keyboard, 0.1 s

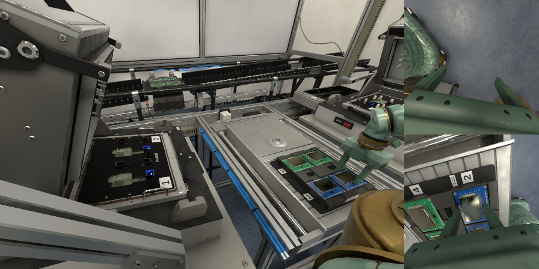R 505 434 418, -9 100 -3, 34 0 -94, 52. L -301 718 -463, 0 100 0, -90 0 -45, 110. Base. Head -42 33. Camera 1277, 0 55 84, 100 0 0

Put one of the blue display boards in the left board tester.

R> f1
